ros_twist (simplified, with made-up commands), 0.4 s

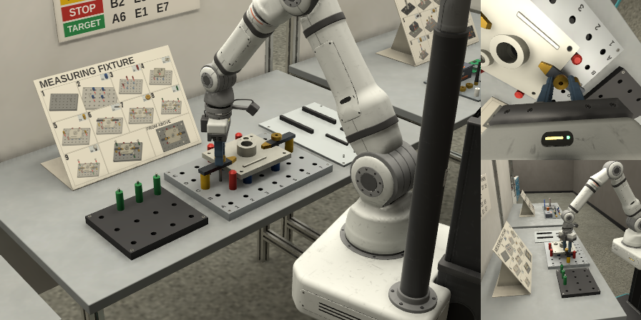R 542 -89 92, 0 0 -100, -49 87 0, 29. Camera -390 1185 949, 49 -72 -48, -83 -56 0

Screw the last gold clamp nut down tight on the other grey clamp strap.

twist: {linear: {x: 0.000, y: 0.000, z: 0.000}, angular: {x: -0.01, y: 0.00, z: -2.07}}
gripper: {position: 0.000}
